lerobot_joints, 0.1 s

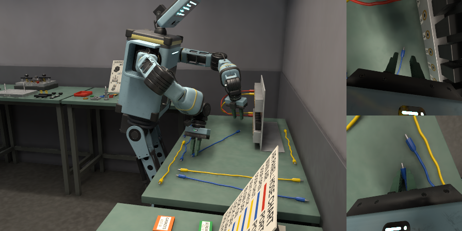R joints 89 67 -118 121 -121 79 -9, 289 -398 17, -10 -33 -94, -96 29 0, 12. L joints 95 -4 -106 71 -104 89 -40, 479 -10 97, 15 31 -94, 89 -46 -1, 32. Torso joints 503. Base. Camera 494 -1781 577, -21 94 -26, 98 21 -1
{"right_j1.pos": 88.9, "right_j2.pos": 66.9, "right_j3.pos": -118.3, "right_j4.pos": 120.7, "right_j5.pos": -121.0, "right_j6.pos": 79.3, "right_j7.pos": -9.0, "right_grip.pos": 11, "left_j1.pos": 95.0, "left_j2.pos": -3.6, "left_j3.pos": -106.2, "left_j4.pos": 71.1, "left_j5.pos": -103.9, "left_j6.pos": 88.9, "left_j7.pos": -39.8, "left_grip.pos": 29, "t1.pos": 502.9, "forward.pos": 0.0, "left.pos": 0.0, "turn_left.pos": 0.0}

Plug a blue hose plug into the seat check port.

{"right_j1.pos": 88.9, "right_j2.pos": 66.8, "right_j3.pos": -118.3, "right_j4.pos": 120.7, "right_j5.pos": -121.0, "right_j6.pos": 79.3, "right_j7.pos": -8.9, "right_grip.pos": 0, "left_j1.pos": 92.4, "left_j2.pos": -4.6, "left_j3.pos": -107.8, "left_j4.pos": 68.6, "left_j5.pos": -105.6, "left_j6.pos": 86.8, "left_j7.pos": -38.9, "left_grip.pos": 29, "t1.pos": 503.1, "forward.pos": 0.0, "left.pos": -0.1, "turn_left.pos": 0.0}
